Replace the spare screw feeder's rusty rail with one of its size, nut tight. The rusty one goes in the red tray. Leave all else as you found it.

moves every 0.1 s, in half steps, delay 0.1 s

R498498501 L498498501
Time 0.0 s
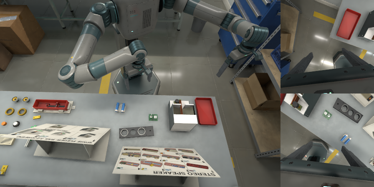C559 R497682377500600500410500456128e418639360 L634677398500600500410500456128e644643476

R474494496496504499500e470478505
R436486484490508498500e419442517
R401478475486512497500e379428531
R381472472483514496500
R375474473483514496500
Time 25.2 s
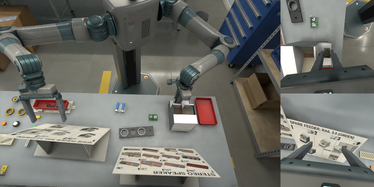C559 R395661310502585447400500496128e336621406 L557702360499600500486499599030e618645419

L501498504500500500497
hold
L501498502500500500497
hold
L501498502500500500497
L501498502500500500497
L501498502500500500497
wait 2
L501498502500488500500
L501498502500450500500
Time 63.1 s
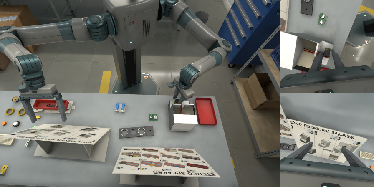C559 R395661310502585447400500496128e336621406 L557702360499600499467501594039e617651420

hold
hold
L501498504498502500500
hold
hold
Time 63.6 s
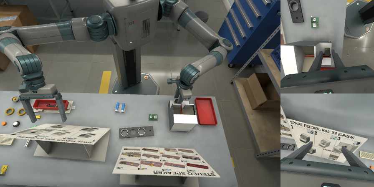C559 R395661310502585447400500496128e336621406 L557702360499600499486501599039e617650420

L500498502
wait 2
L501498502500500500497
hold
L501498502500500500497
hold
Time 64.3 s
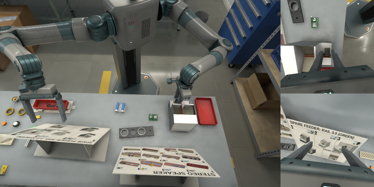C559 R395661310502585447400500496128e336621406 L557702360499600499486501599036e617650420

L500498502500500500497
hold
L500498502500500500497
hold
L501498502500500500497
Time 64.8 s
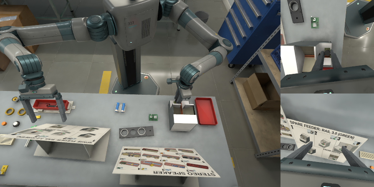C559 R395661310502585447400500496128e336621406 L557702360499600499486501599027e617650420

hold
L501498502500500500497
hold
L501498502500500500497
L501498502500500500497
L501498502500500500497
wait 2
L501498502500490500500
L501498502500454500500
L501498502500416500500
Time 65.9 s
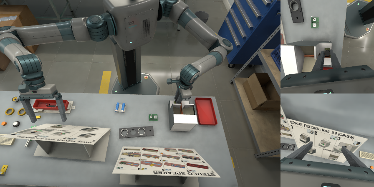C559 R395661310502585447400500496128e336621406 L557702360499600499484501599025e617650420

L501498502500386500500
L501498502501374502500
L501498502501370502500
L500498502501370502500
L500498502502368500500
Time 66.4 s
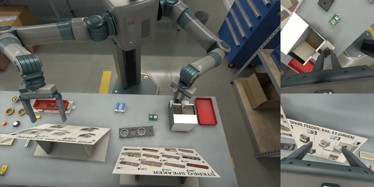C559 R395661310502585447400500496128e336621406 L557702359499600499418500557025e616654420

L499498504501368502500
L499498504500368502500
L499498504500370502500
L499498504501370502500
L499498504501370502500
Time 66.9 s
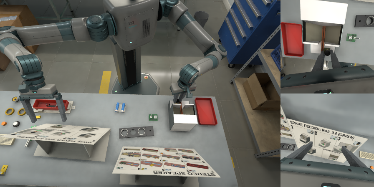C559 R395661310502585447400500496128e336621406 L558702359500600499405500469025e613659420

L500498502501370504500
L501498502500370502500
L500498502500368502500
L501498502500368502500
L500498502500378502500
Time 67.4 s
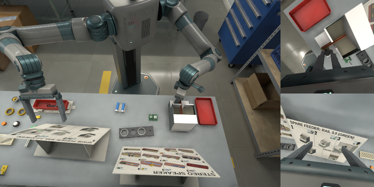C559 R395661310502585447400500496128e336621406 L558702360500600500467500406025e609666419

L500498502500414502500
hold
hold
hold
hold
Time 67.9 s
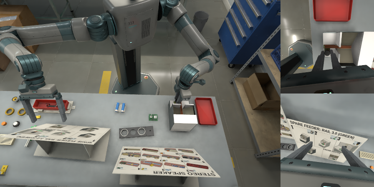C559 R395661310502585447400500496128e336621406 L558702360500600500514500401025e607669419

L501498502500500500500
L501496502e505488497
L501494504e509484498
hold
hold
hold
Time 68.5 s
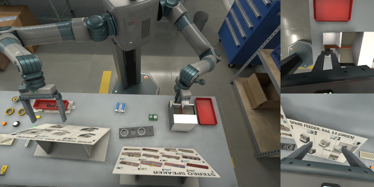C559 R395661310502585447400500496128e336621406 L558702360500600500514500401025e609667419

L501498504500500500514
hold
hold
hold
hold
hold
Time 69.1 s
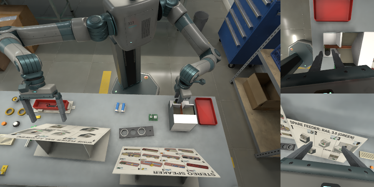C559 R395661310502585447400500496128e336621406 L558701360500600500514500401039e609667419

L500498502500506500500
L500498502500542500500
L500498502498582500500
L500498502498614500500
L501498502498628500500
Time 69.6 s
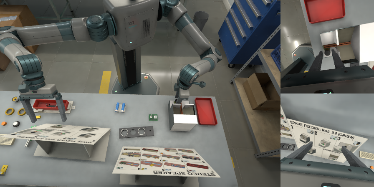C559 R395661310502585447400500496128e336621406 L558702360500600500488500401039e610666419

L500498502498632500500
L502498500499632498500
L500498500499632498500
L500498502500632498500
L500498502500632500500
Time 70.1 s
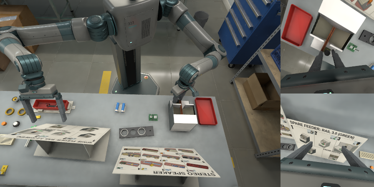C559 R395661310502585447400500496128e336621406 L558702360500600498413500450039e613660420

L501498502500632500500
L501498502498632500500
L501498502498632500500
L501498504499632498500
L499498504499632498500
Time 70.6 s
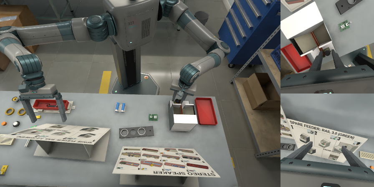C559 R395661310502585447400500496128e336621406 L558702359499600498408500540039e616655420

L500498502499632498500
L500498502498632500500
L500498502500620500500
L501498502500584500500
L501498502
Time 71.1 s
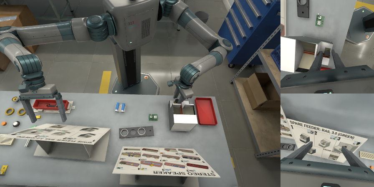C559 R395661310502585447400500496128e336621406 L557702360499600499475501597039e617650420

hold
hold
hold
L501498502500500500497
hold
L501498502500500500497
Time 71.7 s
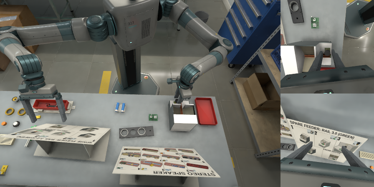C559 R395661310502585447400500496128e336621406 L557702360499600499486501599036e617649420

hold
L500498502498500500497
hold
L499498504500500500497
hold
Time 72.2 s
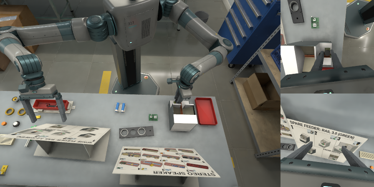C559 R395661310502585447400500496128e336621406 L557702359499600498487501599030e617649420

L501498502500500500497
hold
L501498502500500500497
hold
L501498502500500500497
L501498502498500500497
L501498502500500500497
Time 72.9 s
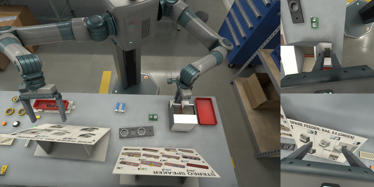C559 R395661310502585447400500496128e336621406 L557702360499600499487501599025e617649420

hold
hold
L501498502498498500500
L501498502500470500500
L501498502500430500500
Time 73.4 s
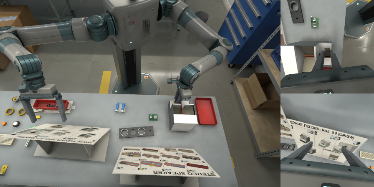C559 R395661310502585447400500496128e336621406 L557702360499600499486501599025e617649420

L501498502500394502500
L501498502500376502500
L501498502500372502500
L501498502502370500500
L501498502502370500500
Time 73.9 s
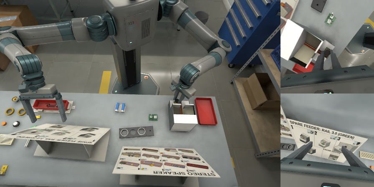C559 R395661310502585447400500496128e336621406 L557702360499600498429501570025e616653420

L501498502501368502500
L501498502501368502500
L501498502500368502500
L501498502500370502500
L501498502500370502500
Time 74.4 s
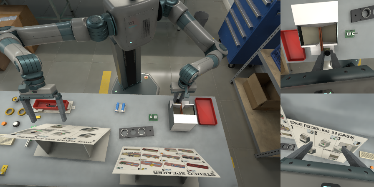C559 R395661310502585447400500496128e336621406 L558702359500600499401500485025e614658420

L500498502500370502500
L500498502500368502500
L499498504500368502500
L499498504500368502500
L499498504499370504500
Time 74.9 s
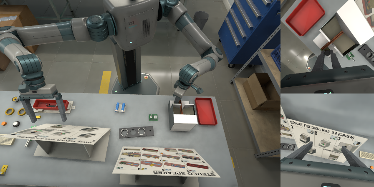C559 R395661310502585447400500496128e336621406 L558702360501600499452500412025e610665419

L499498504500400502500
L500498502500440502500
hold
hold
hold
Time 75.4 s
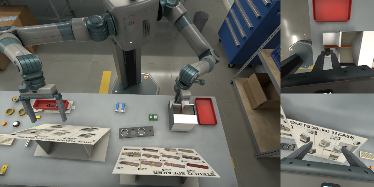C559 R395661310502585447400500496128e336621406 L558701360501600500513500401025e608668419

hold
L500496502500500500500e504490499
Le507486498
hold
hold
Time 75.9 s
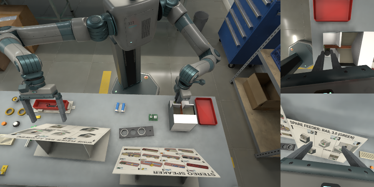C559 R395661310502585447400500496128e336621406 L558701360501600500514500401025e608667419

hold
hold
L501498502500500500514
hold
hold
hold
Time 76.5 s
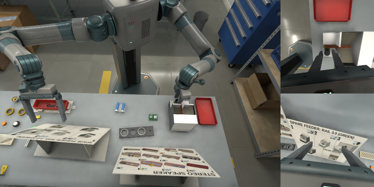C559 R395661310502585447400500496128e336621406 L558701360501600500513500401039e609666419

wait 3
L499498504500506500500
L499498504500542500500
L500498502498582500500
L501498502498614500500
L502498500498628500500
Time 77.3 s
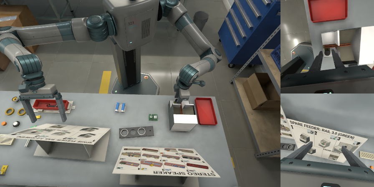C559 R395661310502585447400500496128e336621406 L558702360501600500495500400039e609665419

L501498502500632500500
L501498502499632498500
L500498502499632498500
L500498502498632500500
L500498502500632500500
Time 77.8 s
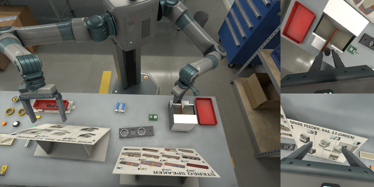C559 R395661310502585447400500496128e336621406 L558702360501600498418500443039e613659420

L500498502500632500500
L501498502499632498500
L501498502499632498500
L501498504499632498500
L499498504498632500500
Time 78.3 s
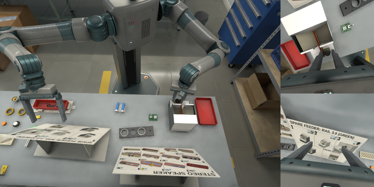C559 R395661310502585447400500496128e336621406 L558702359500600497405501532039e616654420

L500498502500632500500
L500498502500632500500
L500498502499620498500
L500498502498584500500
hold
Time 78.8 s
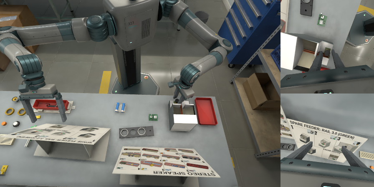C559 R395661310502585447400500496128e336621406 L557702359498600498468501595039e617650420

L501498504
hold
hold
hold
L501498502500500500497
hold
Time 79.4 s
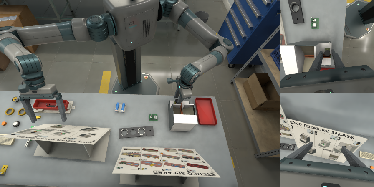C559 R395661310502585447400500496128e336621406 L557701360498600498487502599039e618649420

L501500502500500500497
L501498502500500500497
L500498502500500500497
L500498502500500500497
L500498502500500500497
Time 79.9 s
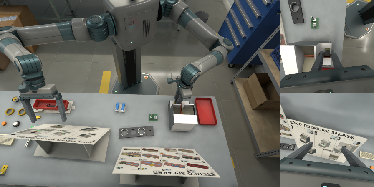C559 R395661310502585447400500496128e336621406 L557702360498600498487501599031e618649420

L501498502500500500497
L501498504500500500497
L501498504500500500497
L501498502498500500497
hold
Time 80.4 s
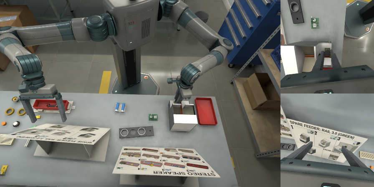C559 R395661310502585447400500496128e336621406 L557702360498600498487501599025e618649420

L501498502500500500497
L501498502500500500497
L501498502500500500497
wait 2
L501498502500488500497
L501498502500450500500
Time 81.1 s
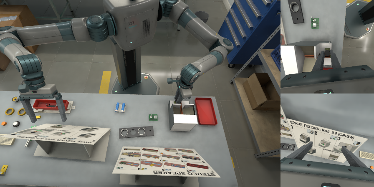C559 R395661310502585447400500496128e336621406 L557701360498600498487501599025e618649420

L501498502500412500500
L501498502500384502500
L501498502500372502500
L501498502501370502500
L501498502501368502500
